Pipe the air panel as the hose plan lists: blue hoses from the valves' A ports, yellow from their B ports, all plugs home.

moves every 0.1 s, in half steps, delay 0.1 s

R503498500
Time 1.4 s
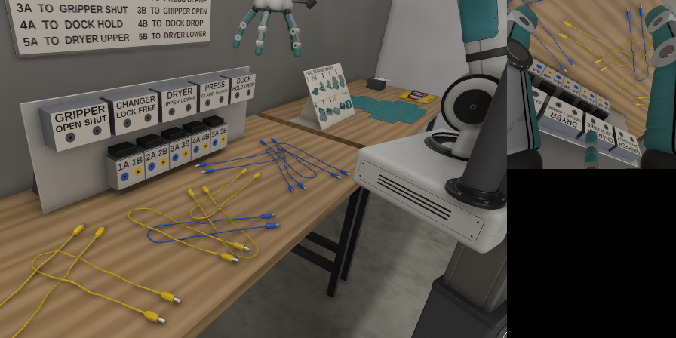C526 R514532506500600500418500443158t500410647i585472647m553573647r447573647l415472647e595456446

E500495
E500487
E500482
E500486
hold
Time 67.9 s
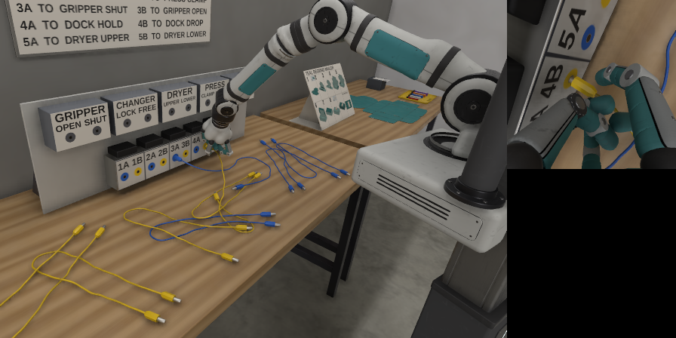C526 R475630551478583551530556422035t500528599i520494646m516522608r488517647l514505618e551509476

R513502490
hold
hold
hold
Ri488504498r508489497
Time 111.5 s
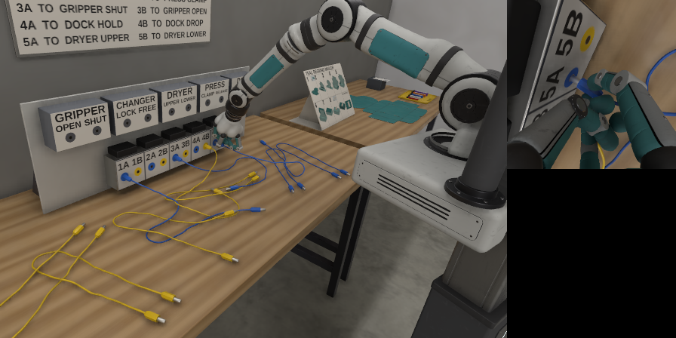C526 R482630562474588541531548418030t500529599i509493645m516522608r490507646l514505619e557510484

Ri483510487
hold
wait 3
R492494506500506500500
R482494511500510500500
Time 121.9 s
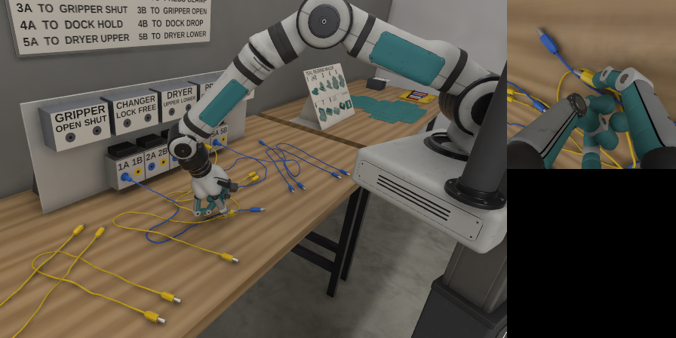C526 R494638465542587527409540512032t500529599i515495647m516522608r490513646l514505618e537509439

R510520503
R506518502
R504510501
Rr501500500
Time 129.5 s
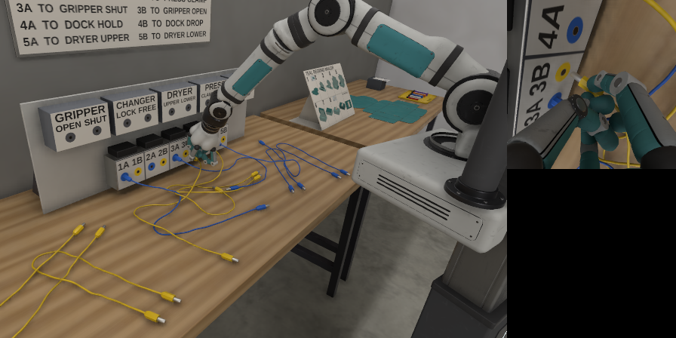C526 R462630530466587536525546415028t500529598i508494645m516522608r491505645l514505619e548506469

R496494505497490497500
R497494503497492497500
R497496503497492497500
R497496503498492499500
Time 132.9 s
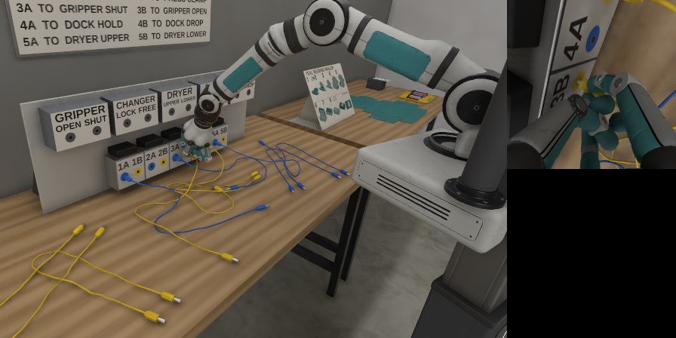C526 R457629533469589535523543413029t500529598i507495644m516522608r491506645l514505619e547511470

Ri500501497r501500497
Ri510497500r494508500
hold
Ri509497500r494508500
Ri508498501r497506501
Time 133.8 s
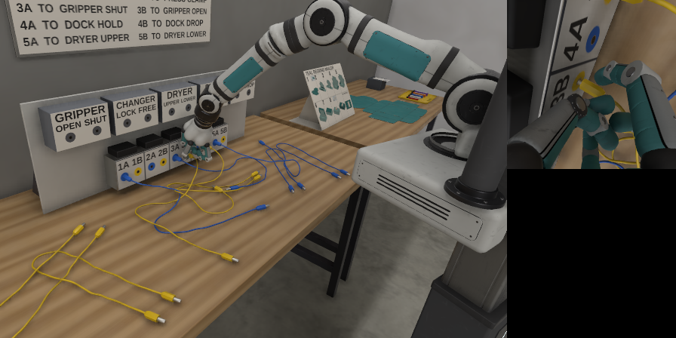C526 R457629533469588535523543413036t500529598i520492646m516522608r486517646l514505619e547511470

hold
R511502493502500501500
R520506486505498504500
R524506484505496507500
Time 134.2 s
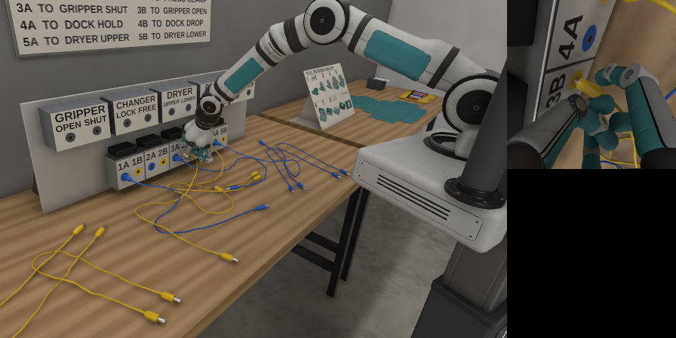C526 R459630532468588536523544413035t500529599i519494646m516522608r488516647l514505619e547509470

R520504486503496505500
R512502492
hold
hold
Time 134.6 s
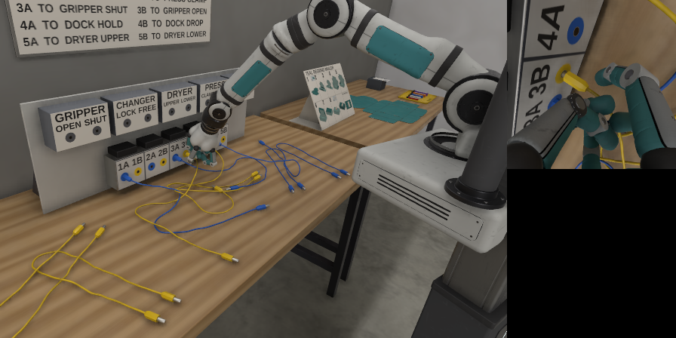C526 R461631530466586537523546414035t500529598i519494646m516522608r488516647l514505619e548507469

hold
Ri490503500r506492500
Ri488504497r509489496
Ri486505495r509487494
Ri484505492r510487491
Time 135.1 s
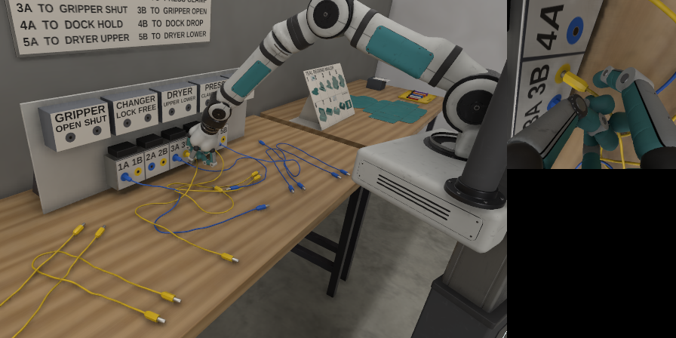C526 R462631530466586537523546414029t500529599i511496645m516522608r493509646l514505619e548507469

hold
Rr507491494
hold
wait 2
R496496505
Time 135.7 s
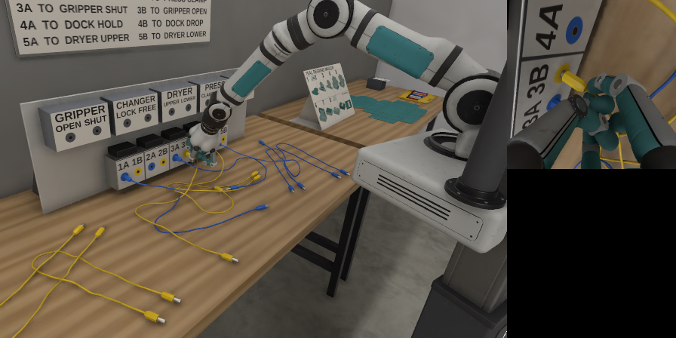C526 R462631530466586537523546414027t500529598i507496644m516522608r494506645l514505619e548507469

R489496509
R485494511
R483492514
R480490514i483503489r506487492
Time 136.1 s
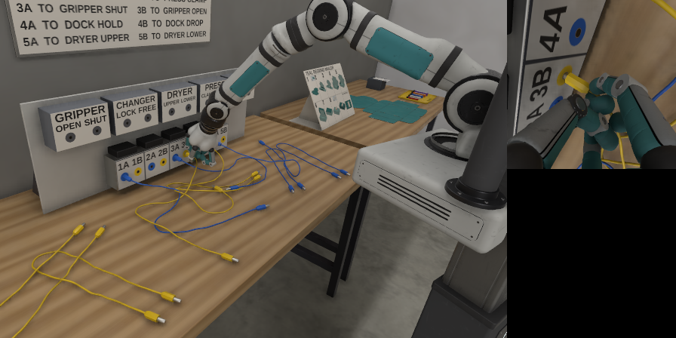C526 R460631531466587537524546414028t500529599i509500645m516522608r496510645l514505619e547509470

R479490516i480501486r507480486
R480490514
R483490514
R487492512
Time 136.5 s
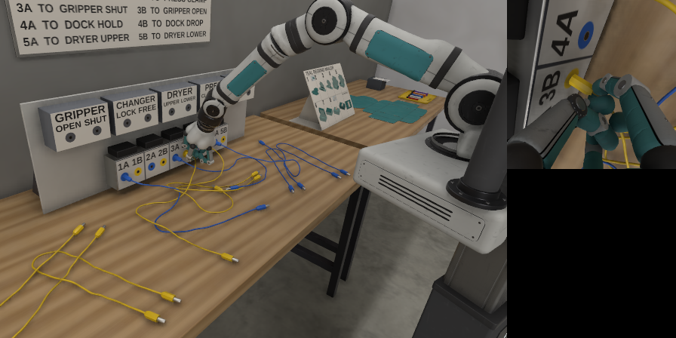C526 R459631532467587536524545414029t500529598i510501644m516522608r497510645l514505619e547511470

R488492514
R487494512r506480487
R487494510
R495494503
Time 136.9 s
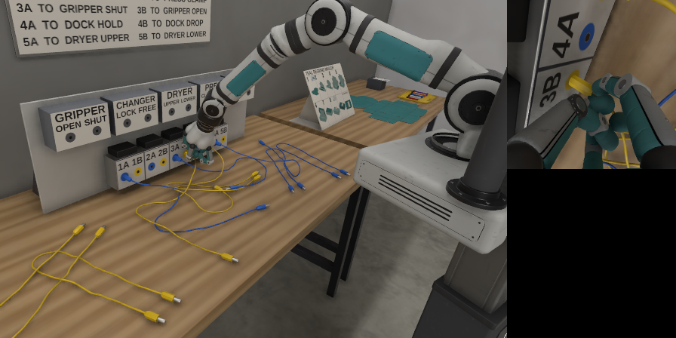C526 R459631532467587536524545414029t500529599i510501644m516522608r497510644l514505619e547511470

R504496498
R507496495
R508496494
hold
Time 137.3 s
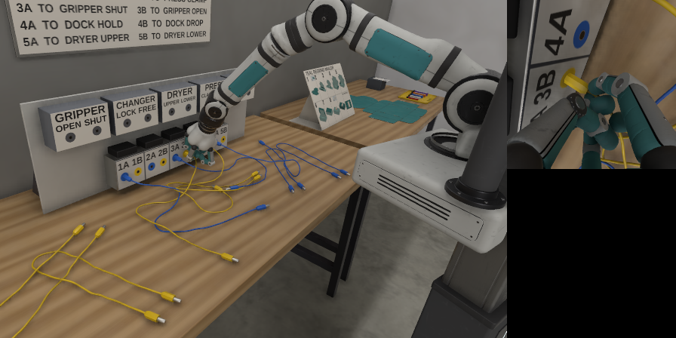C526 R460631531466587537524546414027t500529599i507496643m516522608r494506644l514505618e547508470

hold
hold
Ri510500504r498509503
hold
hold
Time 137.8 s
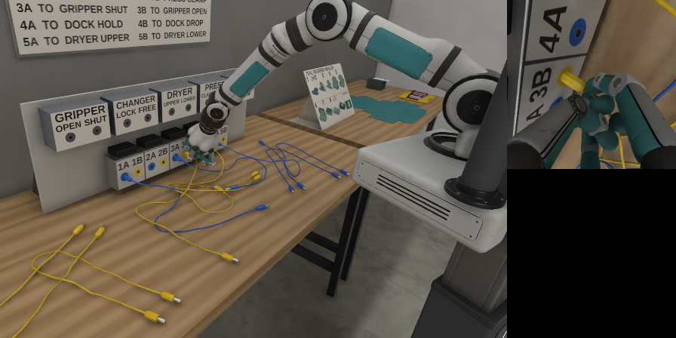C526 R460631531466586537524546414028t500529599i509496644m516522608r493507644l514505619e547508470

hold
hold
hold
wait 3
R522482487
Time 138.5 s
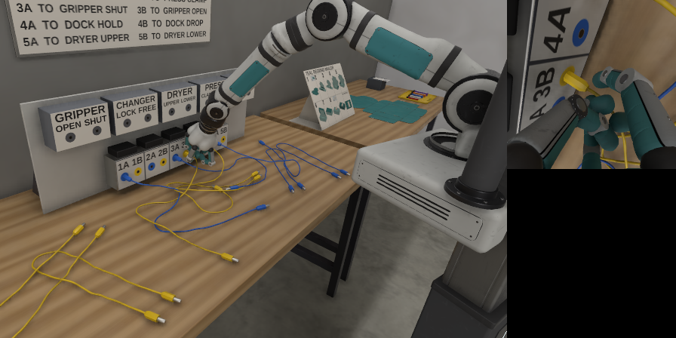C526 R460631531466586537523546414032t500529598i515495647m516522608r491513646l514505619e547508470

R545468475500504500500
R570458473494518500500
R591462480487534497500
R603474499484552497500
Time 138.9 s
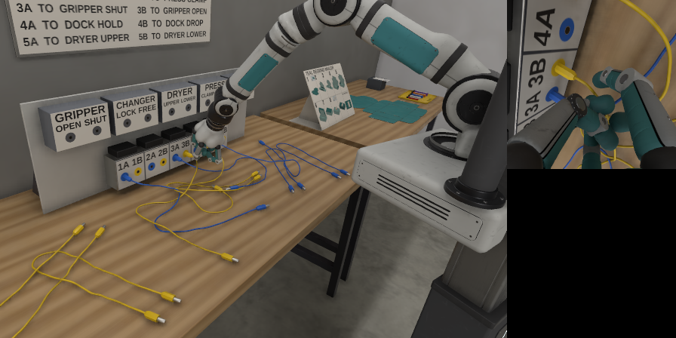C526 R471624526469587538515544411032t500529599i515495647m516522608r491513646l514505618e553494467

R609488514481566497500
R605496524481574497500
R599498526484576497500
R594500525487578497500
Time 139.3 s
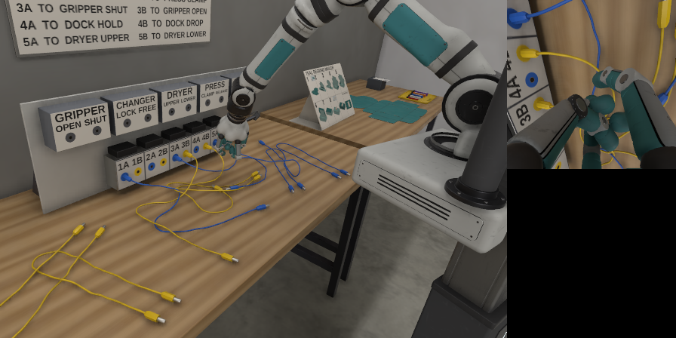C526 R494622530489592536470532410032t500529598i515495647m516522608r491513646l514505619e559488469

R590498524490578499500
R587498524493578499500
R583498523493578499500
R580498521494578498500
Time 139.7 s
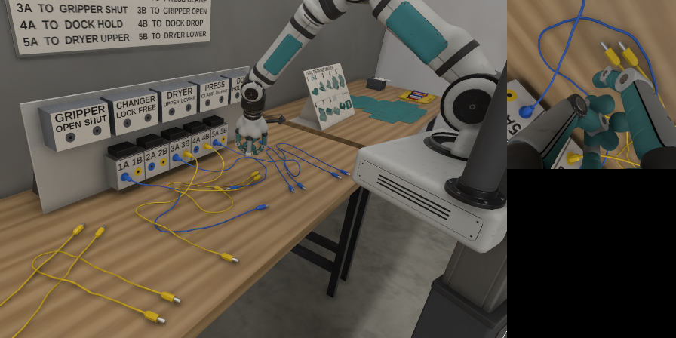C526 R514622535509595530424526440032t500529599i515495647m516522608r491513646l514505619e563488474

R580498521495576496500
R578498522498576496500
R578498522498576496500
R578498522500576494500
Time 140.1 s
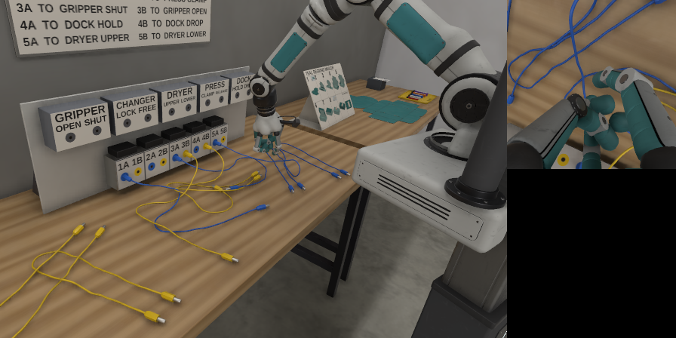C526 R531622540525595517404527492032t500529598i515495647m516522608r491513646l514505619e568489480

R578500522501576493500
R578500522501576493500
R581498522499576492500
R583498523501574490500
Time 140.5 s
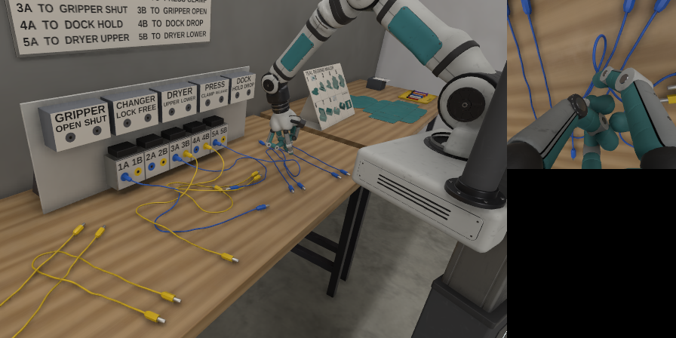C526 R549622544535594499417531546032t500529599i515495647m516522608r491513646l514505619e574493488

R584498525501574490500
R590500524499576489500
R594504525499574486500
R591516526499572486500
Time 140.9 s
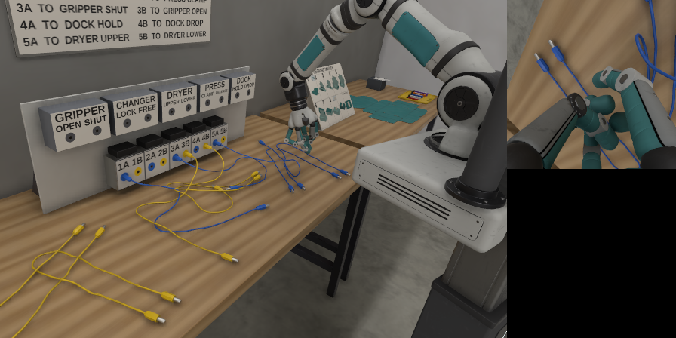C526 R568622549536591478459537584032t500529599i515495647m516522608r491513646l514505618e583498498

R583530523497568485500
R554542514496546489500
R523544504498522493500
R506528500500508497500
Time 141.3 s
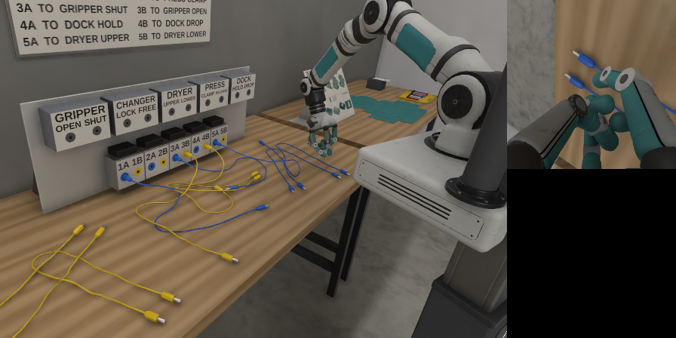C526 R582630553531587461500541591032t500529599i515495647m516522608r491513646l514505619e590509506

R501508498
hold
hold
R501498498
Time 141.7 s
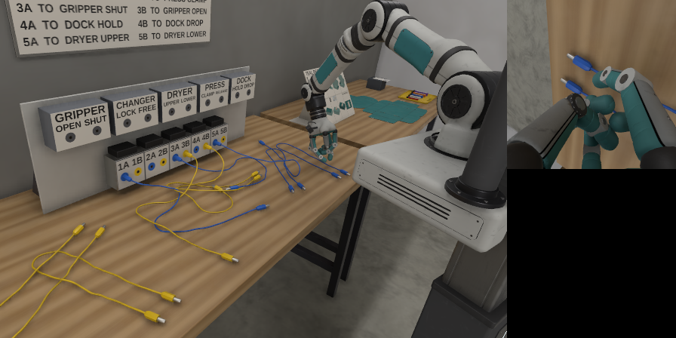C526 R582632553531587461502541591032t500529598i515495647m516522608r491513646l514505619e590510506

hold
R500498497
hold
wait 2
R509506489
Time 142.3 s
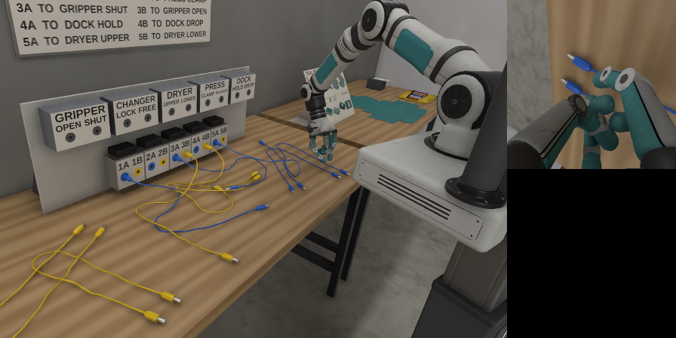C526 R582632553531587461502541591032t500529599i515495647m516522608r491513646l514505619e590510506

R517514477
R522518471
R523520470
R519522474
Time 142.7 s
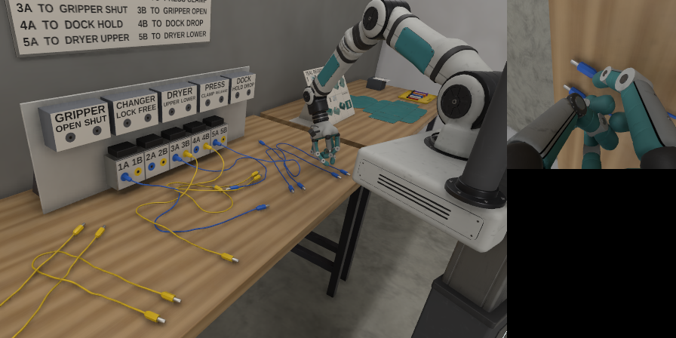C526 R586636548531587461502541591032t500529599i515495647m516522608r491513646l514505618e591508506

R514520480
R512518486
R508518491
R505518494
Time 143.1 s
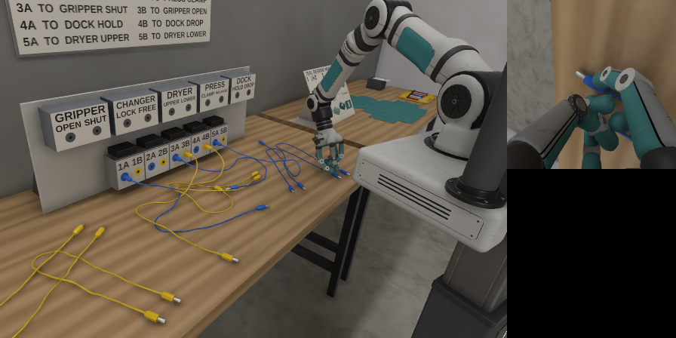C526 R588640544531587461502540591032t500529599i515495647m516522608r491513646l514505619e591509506

R503516497
R501508498
Ri501501500
R503502497i502502500r500502501
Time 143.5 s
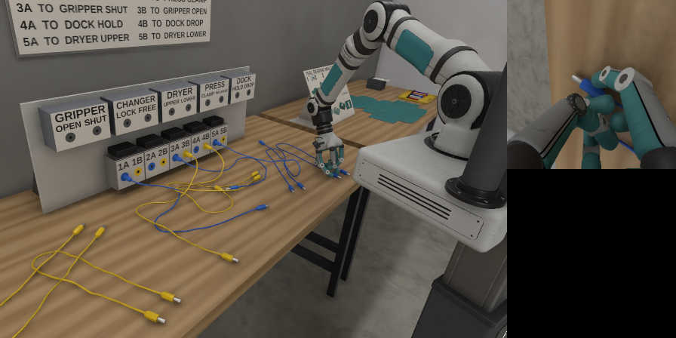C526 R589643544531587461502540591032t500528599i515494646m516522608r490512646l514505618e591510507

Ri502503500r500502502
Ri503504501r500503502
Ri485507492r510488493
Ri485507492r511487491
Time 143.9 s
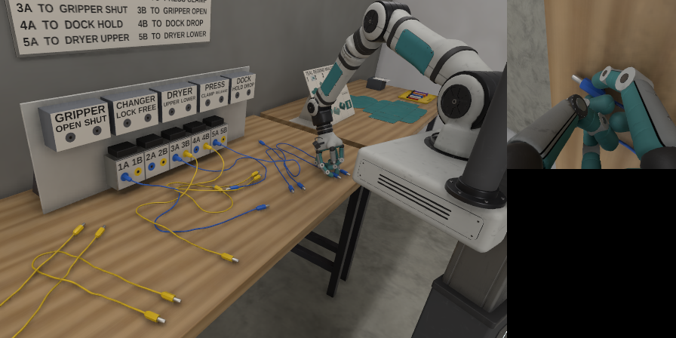C526 R589643544531587461502540591031t500529598i514496646m516522608r491511646l514505619e591510507

Ri487506493
Rr511491492
Ri490507494r512492493
hold
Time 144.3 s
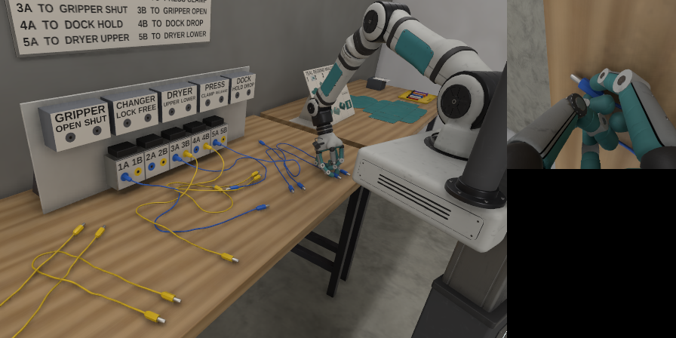C526 R589643544531587461502540591030t500529599i512495645m516522608r491509646l514505618e591510507

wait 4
Ri482507488r513486488
Ri481507487r513485487
Ri482507487
Ri483509488
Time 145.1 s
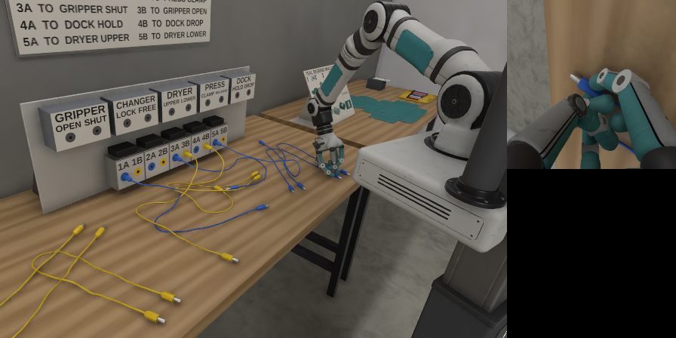C526 R589643544531587461502541591029t500529599i510493645m516522608r490507645l514505619e591510507

Ri484510488r515488488
hold
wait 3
R501496498
R501494498
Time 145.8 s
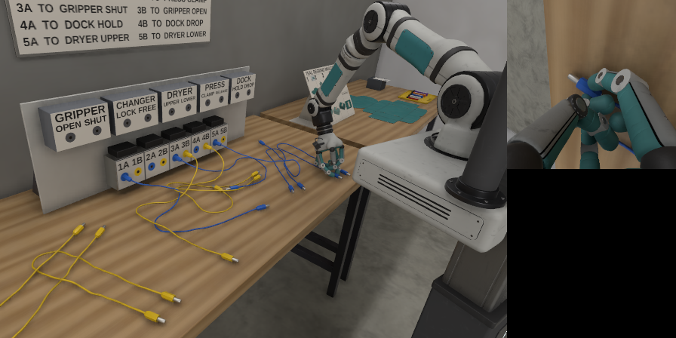C526 R589643544531587461502540591030t500529599i510493645m516522608r490507645l514505619e591510507

R501494498
R501490498
R501480498
R500466500
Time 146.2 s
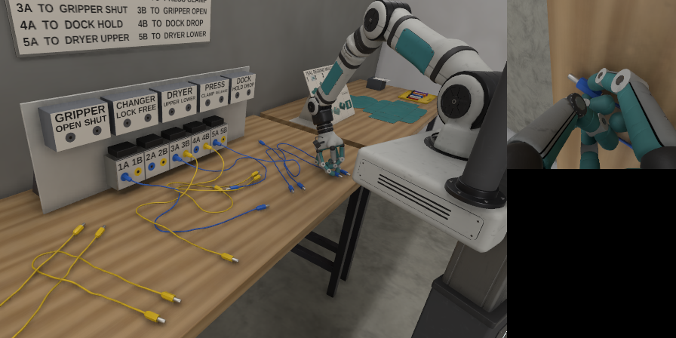C526 R589640544531587461502541591029t500529599i510493645m516522608r490507645l514505618e591508506

R498450499502494501500
R494438498503486503500
R485442495503476505500
R480456496502472507500
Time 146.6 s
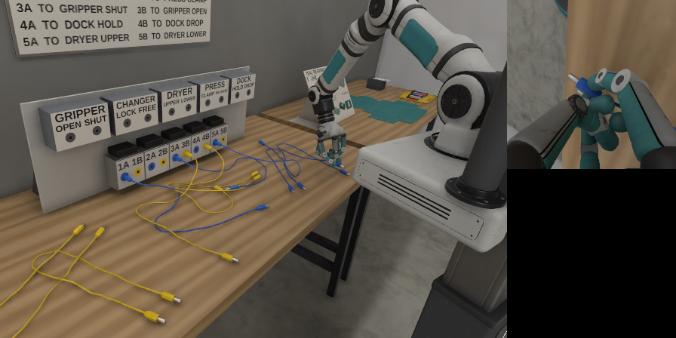C526 R587629544533588466492538592030t500529598i510493645m516522608r490507645l514505619e591498501

R487476497502480504500
R497490497
hold
hold
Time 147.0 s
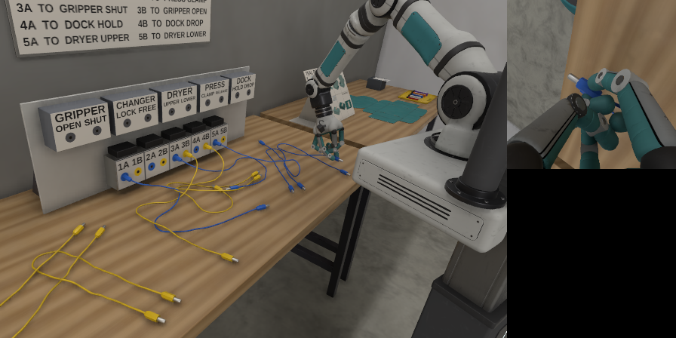C526 R585626544534589470483538591029t500529599i510493645m516522608r490507645l514505618e590495499

R477490496500478503500
R451480492502452507500
R431482488502438510500
R421492488501430508500
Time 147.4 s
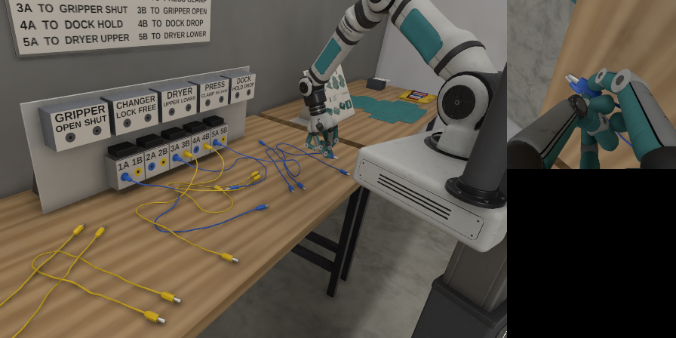C526 R576623543537591481455535582030t500529598i510493645m516522608r490507645l514505619e585491494

R420498489499426507500
R421498491499426507500
R424498487499426507500
R425498489499426504500
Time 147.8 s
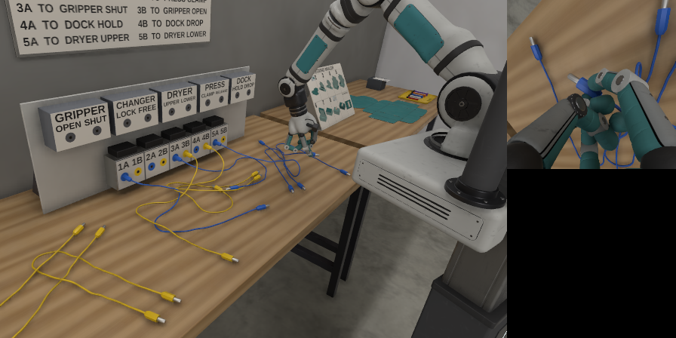C526 R556623541537593505413533537029t500529599i510493645m516522608r490507645l514505618e575488486

R427498490499428504500
R427498490499428504500
R427498490499426502500
R427498490500426500500
